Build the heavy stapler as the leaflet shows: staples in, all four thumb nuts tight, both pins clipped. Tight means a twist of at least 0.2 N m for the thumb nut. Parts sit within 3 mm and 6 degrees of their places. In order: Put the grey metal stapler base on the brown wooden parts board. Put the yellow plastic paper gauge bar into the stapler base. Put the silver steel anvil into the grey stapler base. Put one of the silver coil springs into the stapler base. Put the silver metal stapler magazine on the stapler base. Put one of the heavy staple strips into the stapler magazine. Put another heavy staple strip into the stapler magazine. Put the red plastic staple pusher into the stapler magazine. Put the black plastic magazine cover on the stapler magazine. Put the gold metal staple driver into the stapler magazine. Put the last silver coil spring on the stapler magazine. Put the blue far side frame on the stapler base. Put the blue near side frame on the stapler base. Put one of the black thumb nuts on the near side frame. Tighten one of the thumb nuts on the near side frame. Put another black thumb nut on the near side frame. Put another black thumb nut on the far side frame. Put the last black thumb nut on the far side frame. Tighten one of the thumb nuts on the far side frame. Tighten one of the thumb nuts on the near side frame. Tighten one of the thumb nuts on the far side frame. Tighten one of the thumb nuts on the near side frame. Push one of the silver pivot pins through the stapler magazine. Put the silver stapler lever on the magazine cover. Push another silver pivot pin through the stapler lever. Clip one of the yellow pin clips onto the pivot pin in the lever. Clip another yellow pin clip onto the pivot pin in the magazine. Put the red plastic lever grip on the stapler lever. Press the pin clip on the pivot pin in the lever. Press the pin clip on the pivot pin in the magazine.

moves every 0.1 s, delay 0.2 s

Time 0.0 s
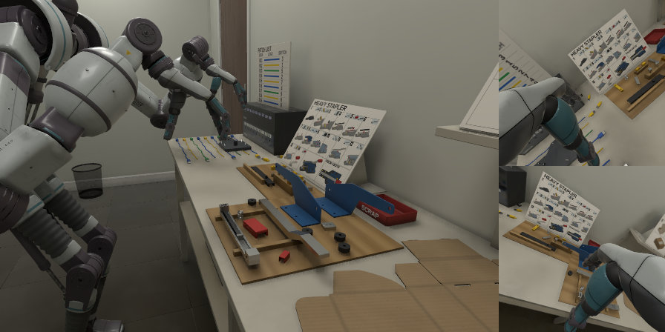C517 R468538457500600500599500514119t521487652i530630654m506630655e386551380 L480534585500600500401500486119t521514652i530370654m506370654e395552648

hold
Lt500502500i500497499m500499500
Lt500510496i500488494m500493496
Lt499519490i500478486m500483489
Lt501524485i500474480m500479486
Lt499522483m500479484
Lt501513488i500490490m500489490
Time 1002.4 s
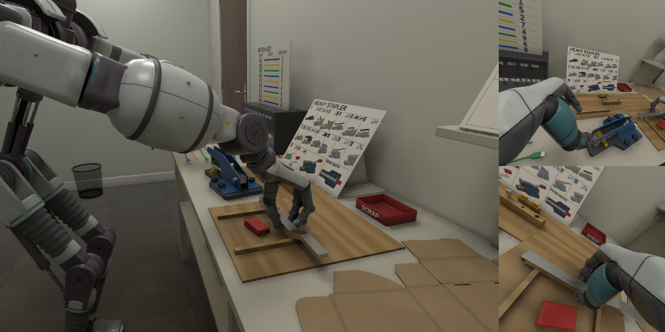C517 R525586426500600500595500530017t521538653i529575655m506576654e410487363 L463546558521571433405500470034t521480653i521405654m509445593e371495687

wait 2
R500499500
R500498500
R500497500
R500495501
R500494501
R500494501
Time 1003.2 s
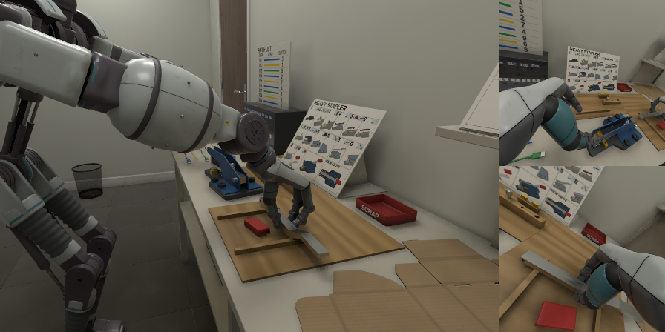C517 R525585426500600500595500530017t521538653i529575655m506577654e410487363 L463546558521571433405500470034t521480653i521405654m509445593e371495687

R500495500
R500495500
R500496500
hold
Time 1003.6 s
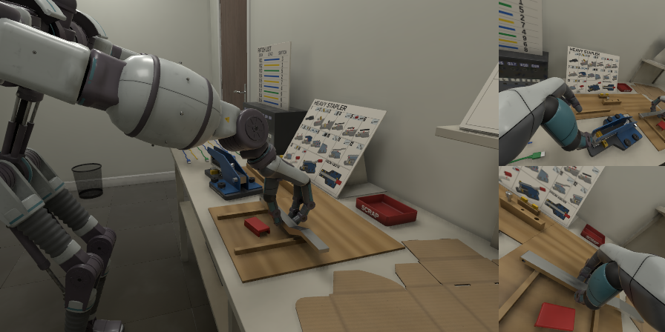C517 R525584426500600500595500530017t521538653i529575655m506577654e410486363 L463546558521571433405500470034t521480653i521405654m509445593e371495687

hold
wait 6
R500496501e498504498 Le500505501
R500492501
R499486500
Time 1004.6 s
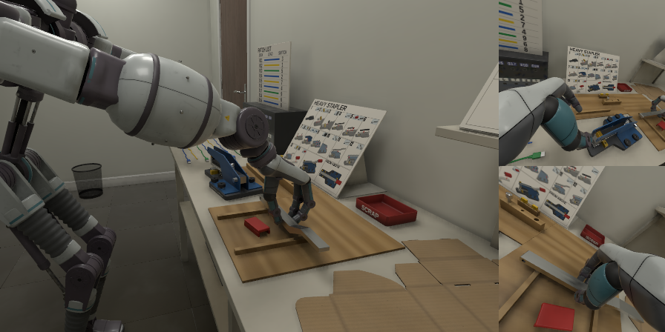C517 R525583426500600500595500530017t521538653i529575655m506577654e410486363 L463546558521571433405500470034t521480653i521405654m509445593e371495687

R501477501
R498479506500499500500
R497481512500497500500
R495484517500495500500
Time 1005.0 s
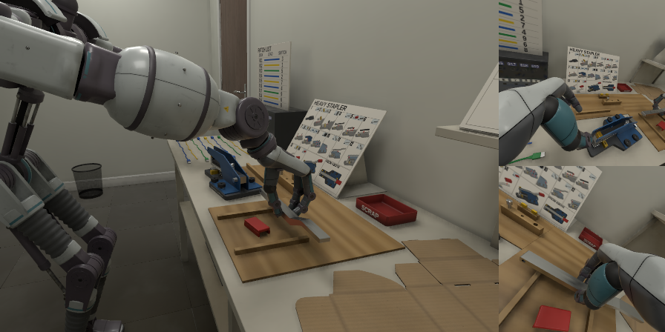C517 R525577427500600500595500530017t521538653i529575655m506577654e408486362 L463546558521571433405500470034t521480653i521405654m509445593e371496687

R495486521499493500500
R493488524499493500500
R493490524499493500500
R492491524500493500500
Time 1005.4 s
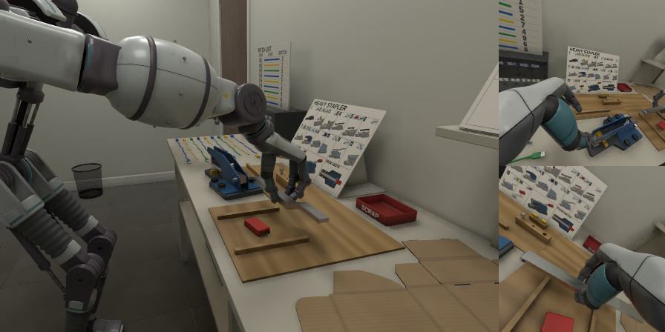C517 R524571434500600499593500538017t521538653i529575655m506577654e408485362 L463546558521571433405500470034t521480653i521405654m509445593e371496687

R492492524500493500500
R491493524e506496503
R490494524
R489494524
